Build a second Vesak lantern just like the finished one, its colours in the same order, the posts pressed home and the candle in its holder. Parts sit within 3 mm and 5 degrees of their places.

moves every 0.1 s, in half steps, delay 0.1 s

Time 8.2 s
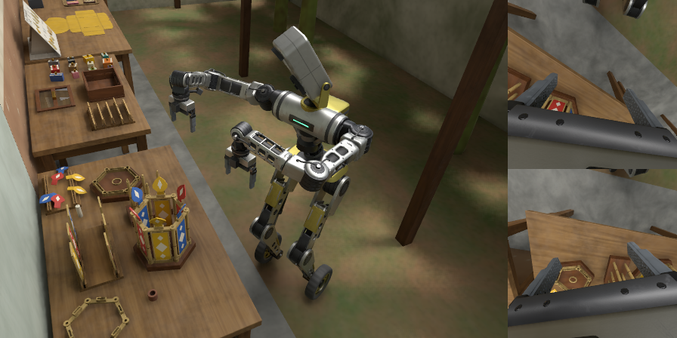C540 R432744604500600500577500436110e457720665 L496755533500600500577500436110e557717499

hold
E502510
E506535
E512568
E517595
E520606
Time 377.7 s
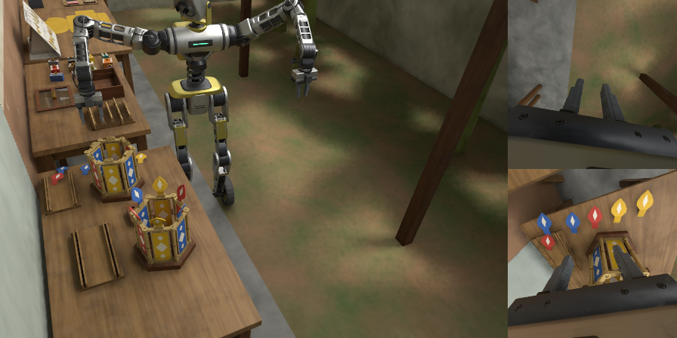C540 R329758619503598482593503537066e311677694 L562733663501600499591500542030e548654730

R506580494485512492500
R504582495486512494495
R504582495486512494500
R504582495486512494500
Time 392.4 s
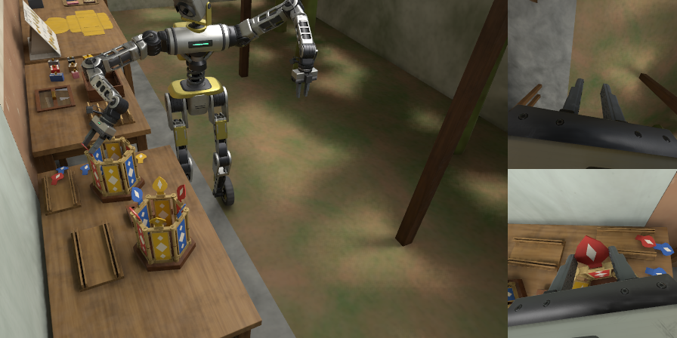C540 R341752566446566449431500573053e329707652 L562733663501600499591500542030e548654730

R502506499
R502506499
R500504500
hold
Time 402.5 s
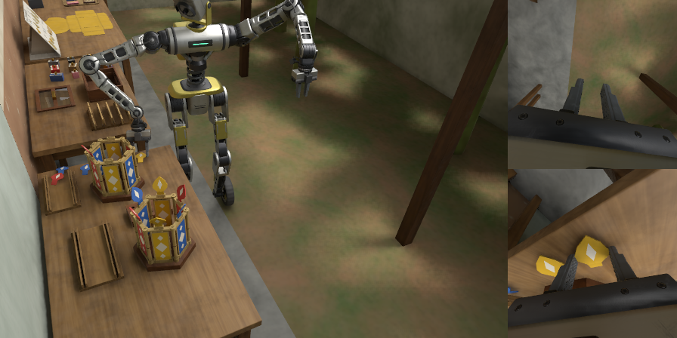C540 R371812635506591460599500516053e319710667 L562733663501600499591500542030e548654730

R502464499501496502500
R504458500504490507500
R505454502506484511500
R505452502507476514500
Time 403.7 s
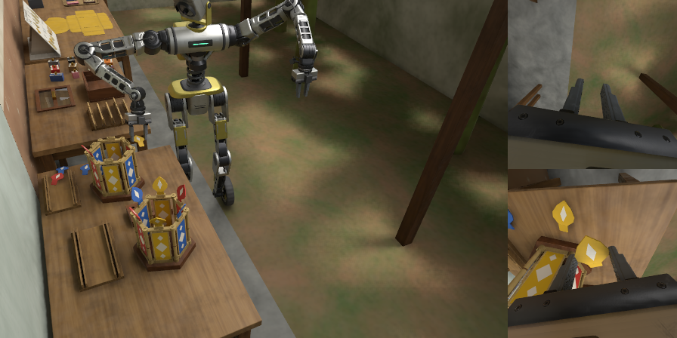C540 R373784631497595470578521559053e315698671 L562733663501600499591500542030e548654730

R499460476502470517500
R498462474500468518500
R497462472499468516500
R498464471499468516500
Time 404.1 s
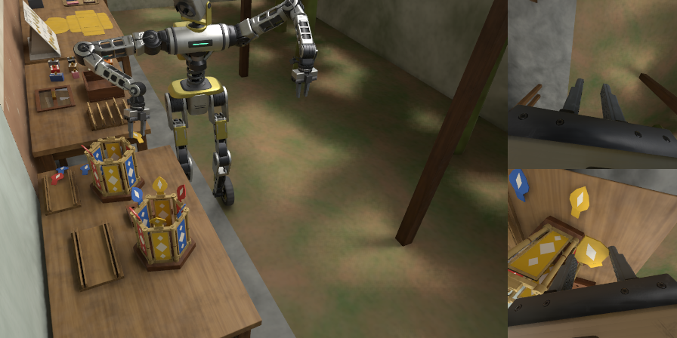C540 R373776626492595470560528575053e316698670 L562733663501600499591500542030e548654730

R498464470499468516500
R498466470499468514500
R498464467499468514500
R499466469499468514500
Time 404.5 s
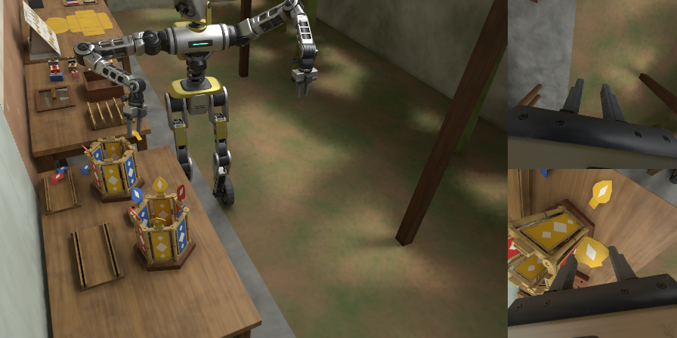C540 R372768620489594468537534587053e316698669 L562733663501600499591500542030e548654730

R499468469499468514500
R499470469499468514500
R498468467499466514500
R498470467498466513500
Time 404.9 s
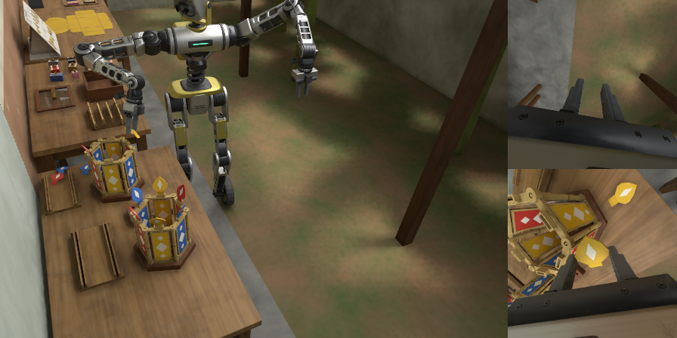C540 R372761613487593464511537592053e317698668 L562733663501600499591500542030e548654730

R498470467496468514500
R498472467496468514500
R500472466496468514500
R500474466496468514500
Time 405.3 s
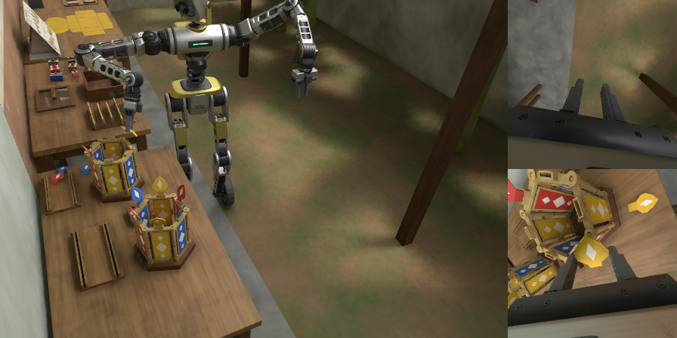C540 R372755606487590459485539591053e318698667 L562733663501600499591500542030e548654730

R499476469496466514500
R498476467496466514500
R498476467496468514500
R498478467496468514500
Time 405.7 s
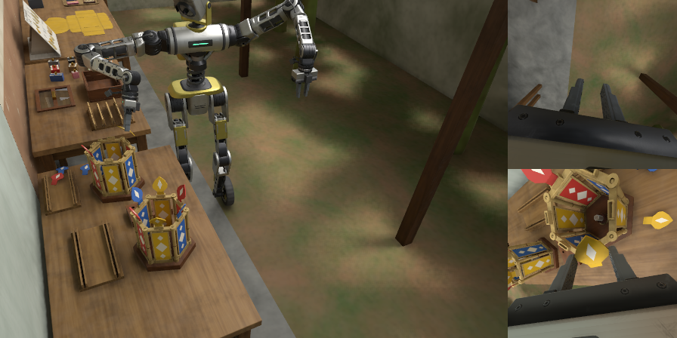C540 R371749599489588454459538583053e318698666 L562733663501600499591500542030e548654730

R498480467496468514500
R497482468496468514500
R497484468494468514500
R497484465493468513500
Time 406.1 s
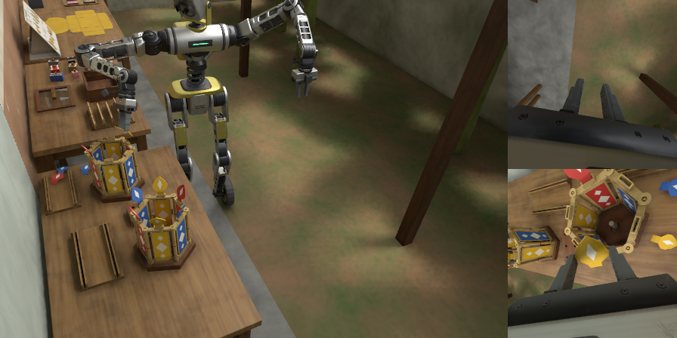C540 R371745592492586450437535570053e319698665 L562733663501600499591500542030e548654730

R497486465493468513500
R497490468494468514500
R495492469492468515500
R495494469491468514500
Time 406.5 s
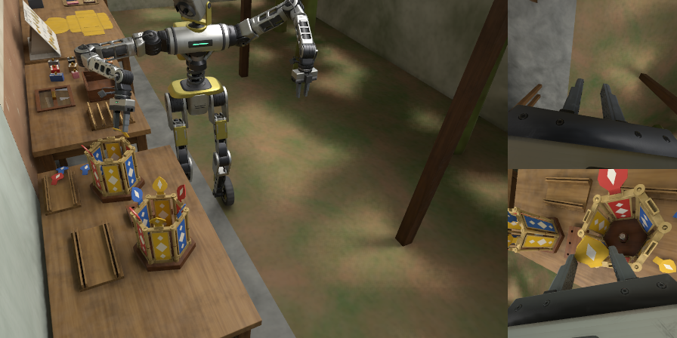C540 R370742585496583444420531551053e319698664 L562733663501600499591500542030e548654730

R494496467491468514500
R493498465491468514500
R495500464490470515500
R495502464488470515500
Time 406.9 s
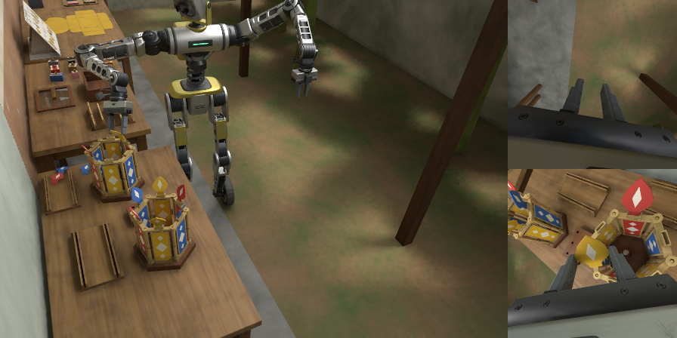C540 R369741578502579439407524528053e319698664 L562733663501600499591500542030e548654730

R492502464487470514500
R492504464487470514500
R490508464487470514500
R490510464484470513500
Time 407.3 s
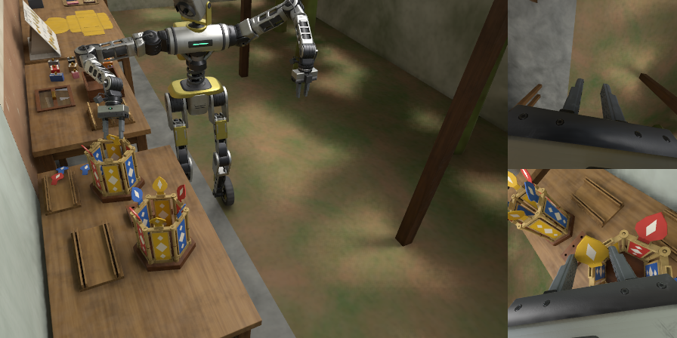C540 R368742570508574433401515505053e319699664 L562733663501600499591500542030e548654730

R488512464484472513500
R484516465486476512500
R484520470489480510500
R488520477492486506500
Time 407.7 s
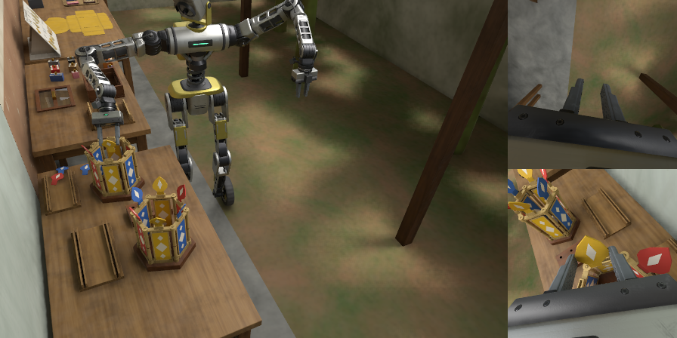C540 R365744563515568428401505484053e319700663 L562733663501600499591500542030e548654730

R490518485494492506500e503498494
R494514494
R499508498
hold
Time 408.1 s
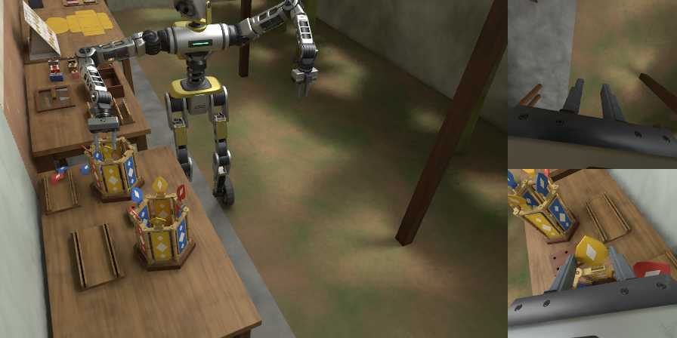C540 R363748559518565426403500477053e320700662 L562733663501600499591500542030e548653730

R500502500
hold
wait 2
R500502500
hold
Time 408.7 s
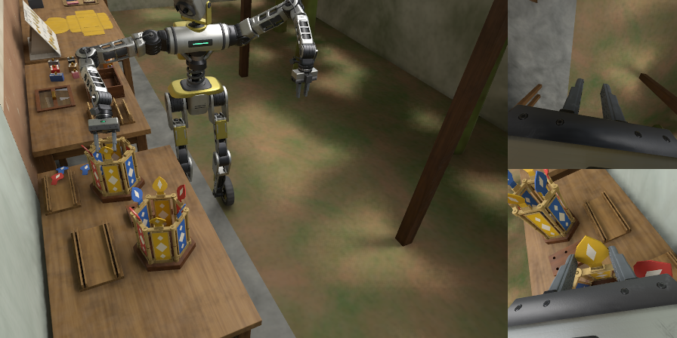C540 R363749559517565426403500477053e320700662 L562733663501600499591500542030e548653730

R499502503
R499502503
R499504503
R499504503
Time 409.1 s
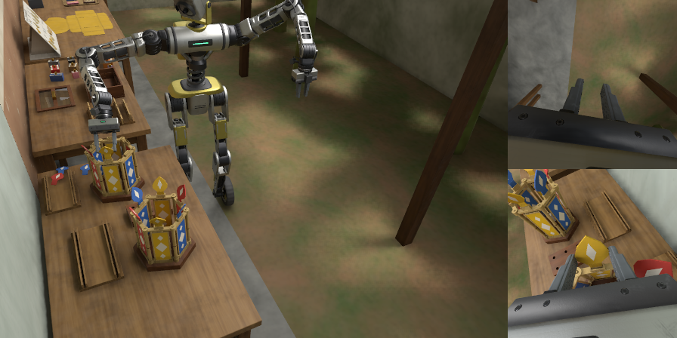C540 R363750559518565426403500477053e320700663 L562733663501600499591500542030e548653730

R499504503
hold
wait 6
R500502500
hold
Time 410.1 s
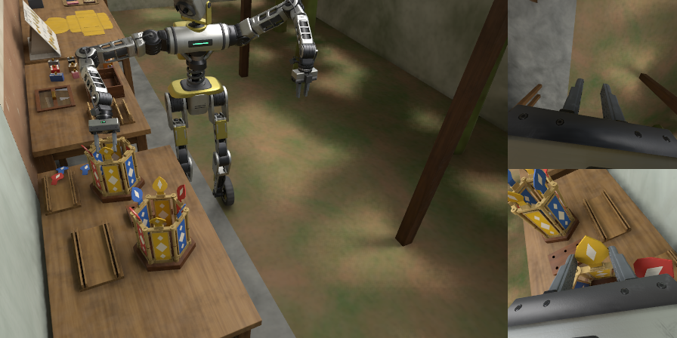C540 R363750560517565426403500477053e320700663 L562733663501600499591500542030e548653730

R499504498
hold
R500504500
hold
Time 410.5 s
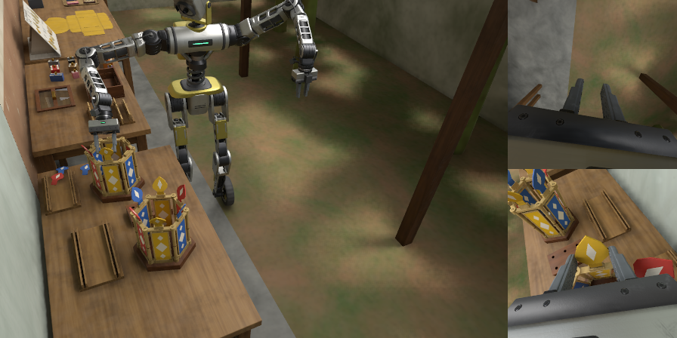C540 R363751560517565426403500477053e320700663 L562733663501600499591500542030e548653730

R502504499
R502502499
hold
hold
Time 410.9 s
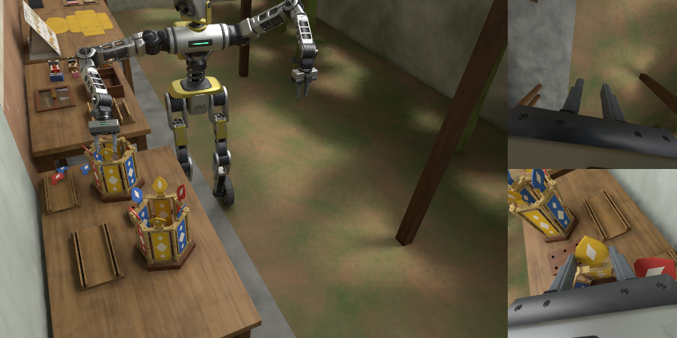C540 R363751560517565426403500477053e320700662 L562733663501600499591500542030e548653730

hold
R500500500
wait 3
R500502500
R500504500
R500504500
R500504500
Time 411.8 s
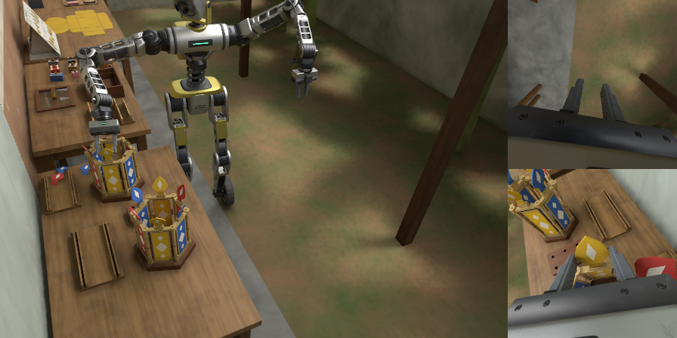C540 R363752560517565426403500477053e320701662 L562733663501600499591500542030e548653730

R500506500
R500508500
R500506500
R500506500
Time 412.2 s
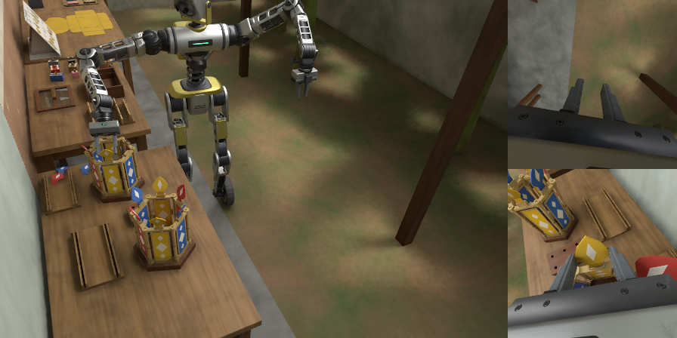C540 R363753560518565426403500477053e320701662 L562733663501600499591500542030e548653730

hold
R500504500
hold
hold
